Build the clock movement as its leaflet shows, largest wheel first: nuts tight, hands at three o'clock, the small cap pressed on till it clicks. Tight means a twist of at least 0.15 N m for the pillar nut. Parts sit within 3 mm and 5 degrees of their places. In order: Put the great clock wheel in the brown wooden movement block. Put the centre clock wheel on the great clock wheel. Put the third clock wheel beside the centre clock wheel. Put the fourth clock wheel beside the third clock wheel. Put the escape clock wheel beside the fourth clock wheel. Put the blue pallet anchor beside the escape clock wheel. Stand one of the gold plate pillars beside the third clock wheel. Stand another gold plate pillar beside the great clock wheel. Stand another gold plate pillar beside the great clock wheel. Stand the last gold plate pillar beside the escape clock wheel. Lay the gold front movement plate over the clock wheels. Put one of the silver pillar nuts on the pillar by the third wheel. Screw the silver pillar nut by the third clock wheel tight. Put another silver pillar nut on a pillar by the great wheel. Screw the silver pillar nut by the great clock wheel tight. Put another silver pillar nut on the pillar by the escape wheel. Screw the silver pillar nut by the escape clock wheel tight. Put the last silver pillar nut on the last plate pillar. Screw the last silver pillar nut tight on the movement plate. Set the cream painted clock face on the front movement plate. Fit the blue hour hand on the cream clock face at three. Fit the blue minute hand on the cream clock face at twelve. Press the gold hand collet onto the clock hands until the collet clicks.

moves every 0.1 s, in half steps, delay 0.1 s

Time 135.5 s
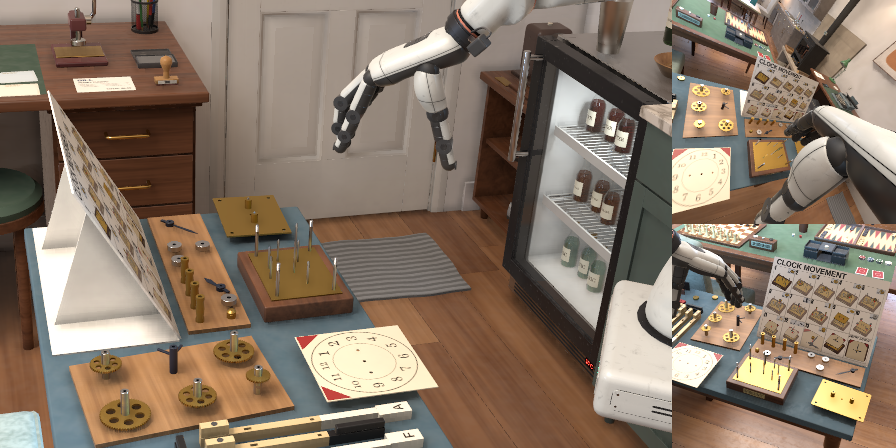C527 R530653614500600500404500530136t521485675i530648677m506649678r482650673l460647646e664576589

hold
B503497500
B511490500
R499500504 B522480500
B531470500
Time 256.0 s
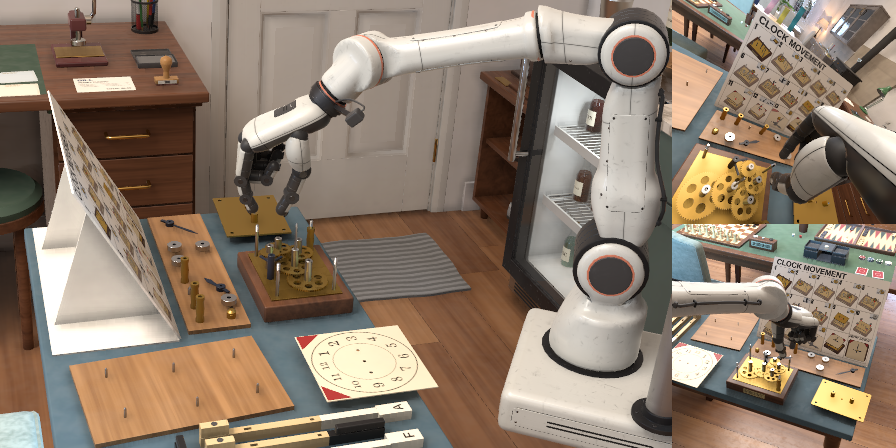C527 R480697650495600500400495496013t521542676i521591678m509562605r486557594l470556584e616615636

R410514461
R412522462
R419532467499500502500
R433540471
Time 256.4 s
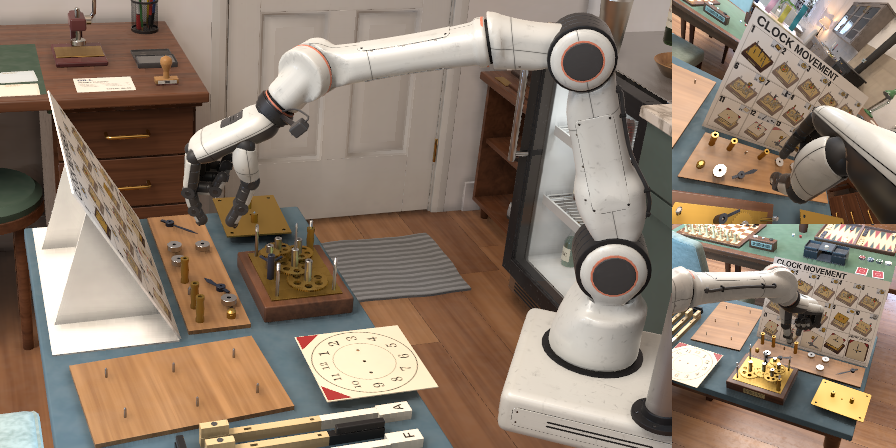C527 R462699643496600500400496496013t521542676i521591678m509562605r486557594l470556584e597619637

R456540480
R481532490
R496518499
hold
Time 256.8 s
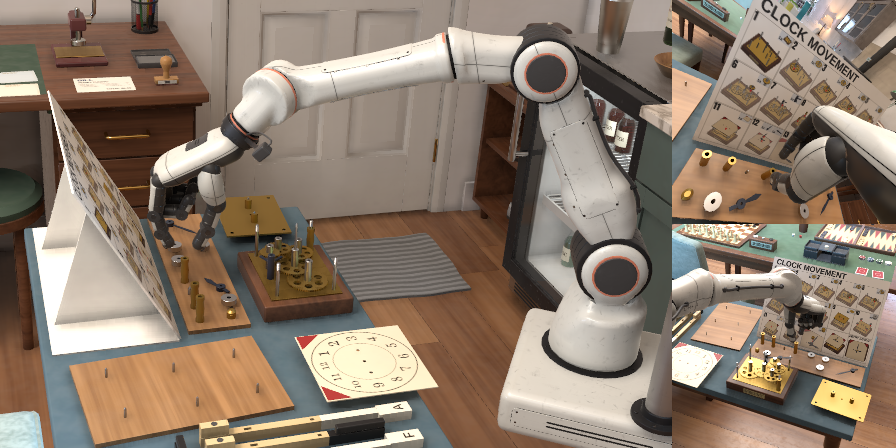C527 R449709637496600500400496496013t521542676i521591678m509562605r486557594l470556584e586624637

hold
R502498501
hold
R502504501
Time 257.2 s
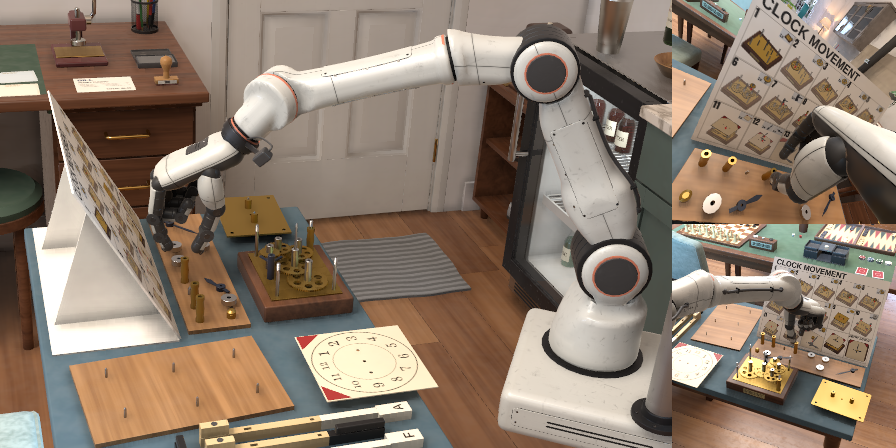C527 R449710637495600500400495496013t521542676i521591678m509562605r486557594l470556584e586624637

R505510503
R507518504
R505524503
R502524501
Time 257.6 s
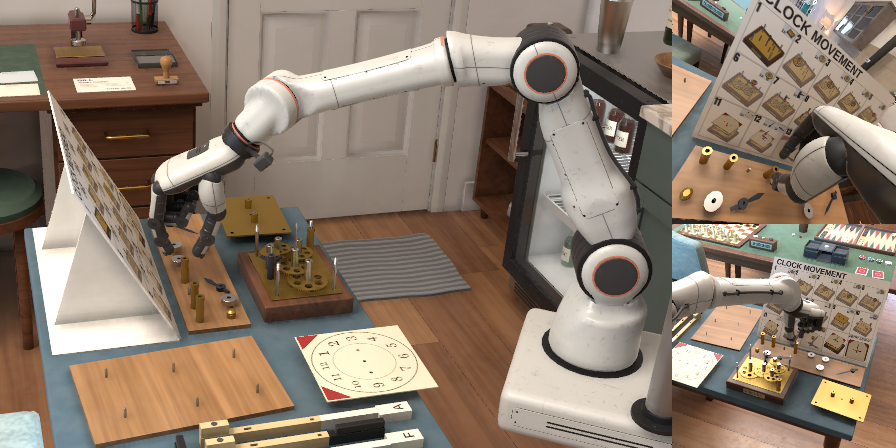C527 R450712638495600500400495496013t521542676i521591678m509562605r486557594l470556584e586624637

R502520500
R502512500
hold
R502498501
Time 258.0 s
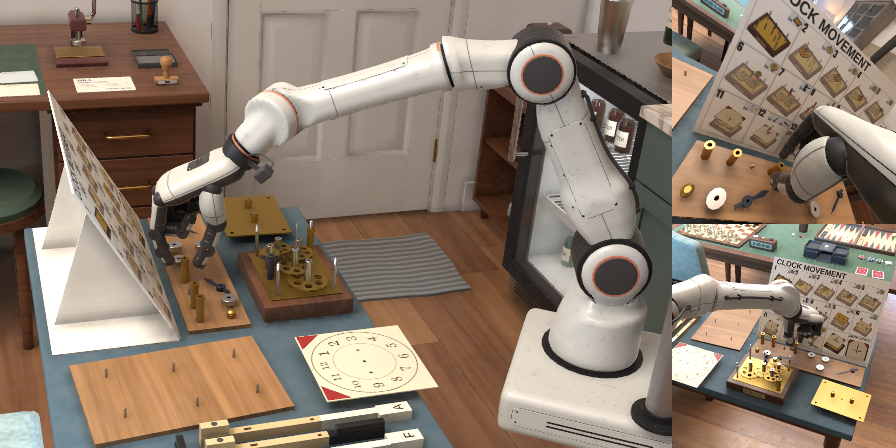C527 R450717637495600500400495496013t521542676i521591678m509562605r486557594l470556584e585624637

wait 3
Rt500503500i500498500
Rt500505500i500496500
hold
Rt500504500i500495500
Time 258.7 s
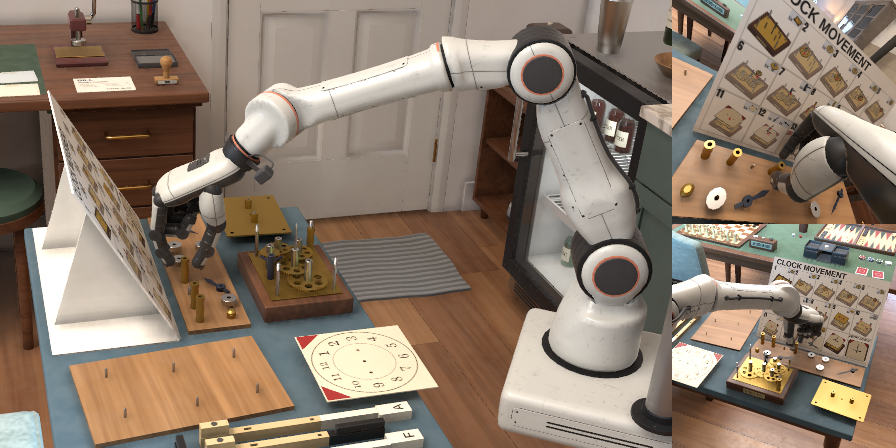C527 R450717638495600500400495496010t521544677i522590678m509562605r486557594l470556584e585624637

Rt500504500i500496500
Rt500504500i500495500
Rt500504500i500495500
Rt500504500i500495500
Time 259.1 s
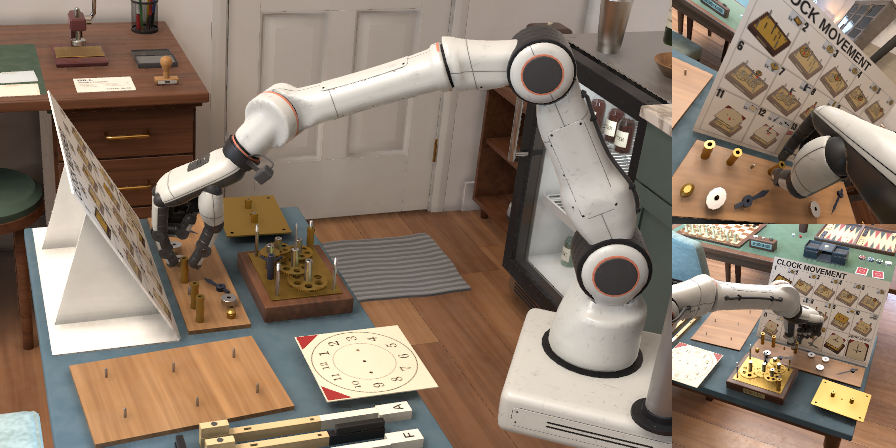C527 R450717638495600500400495496003t521549677i522584678m509562605r486557594l470556584e585624637

Rt500499500i500499500
Rt501504498i501496498m500500499r500500499
Rt501508497i501492497m500500496r500500496l500500496
Rt501512497i501490497m500499495l501500496
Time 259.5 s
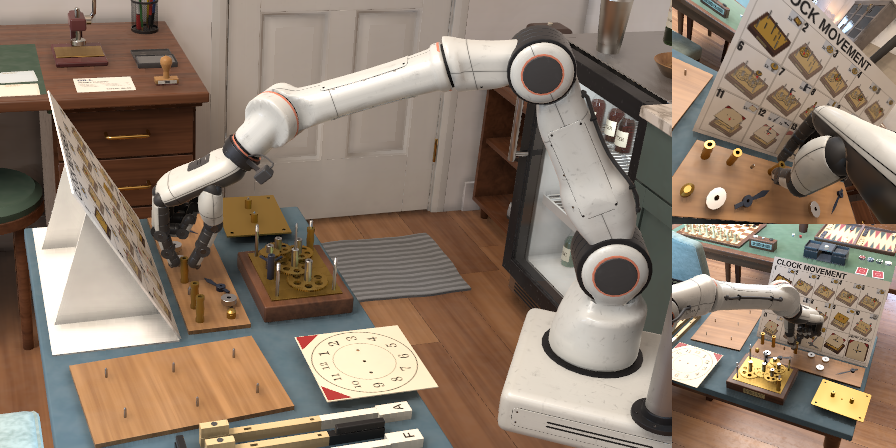C527 R450717638495600500400495496001t521550677i523582678m509562605r486557594l470556584e585624637

Rt501511497i501491497m500500495r500500496
R502494501m500500495r500500496l501501496
R502490501i501490497m500500496r500500496
R502484501m500500496r500501496l500501497
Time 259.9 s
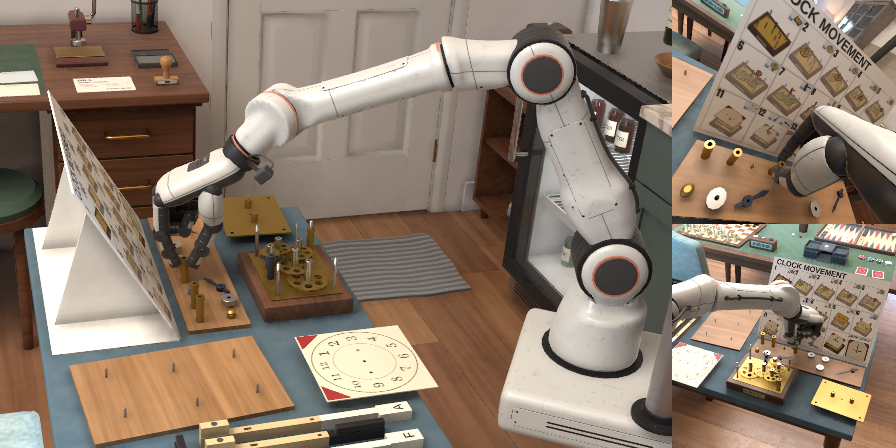C527 R450717638495600500400495496000t521552676i523581678m509562599r486557589l470556580e585624637

R502480500m500500496r500501496l500501497
R502476500
R502476501i502490497m500500496r499501496l500501497
R502482501m500500496l500501497
